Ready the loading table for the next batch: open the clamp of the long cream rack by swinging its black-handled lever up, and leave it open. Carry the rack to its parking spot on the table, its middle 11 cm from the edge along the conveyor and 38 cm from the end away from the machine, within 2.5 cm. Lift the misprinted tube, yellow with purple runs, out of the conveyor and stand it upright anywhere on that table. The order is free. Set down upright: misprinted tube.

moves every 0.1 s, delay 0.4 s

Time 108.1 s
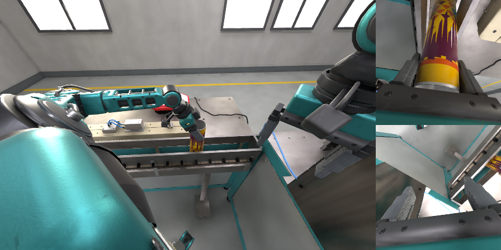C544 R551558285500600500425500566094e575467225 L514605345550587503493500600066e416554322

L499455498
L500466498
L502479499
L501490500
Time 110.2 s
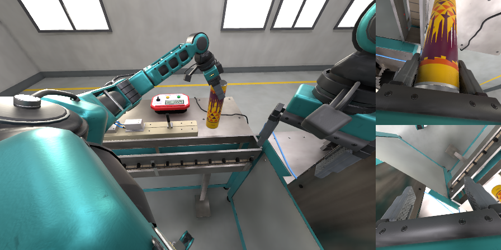C544 R551558285500600500425500566094e575467225 L536577375550587502493501600066e451555337

L499516500
L500513500
L500507500
L500502500
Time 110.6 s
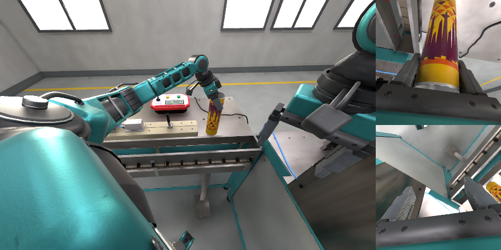C544 R551558285500600500425500566094e575467225 L537593378550587503493500600066e451560335

hold
hold
L500500500500500500528
hold
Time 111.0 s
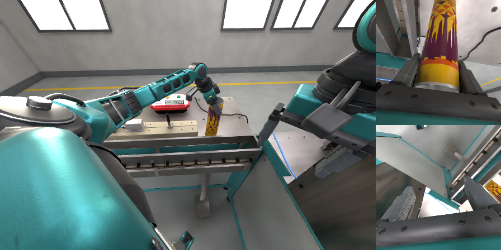C544 R551558285500600500425500566094e575467225 L537598378550587503493500600066e450562334

hold
hold
hold
hold
L498496499
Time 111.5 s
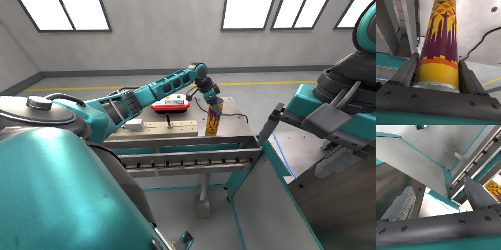C544 R551558285500600500425500566094e575467225 L537598378550587503493500600076e450562334

L494489499
L491480500
L488471500
L486467499
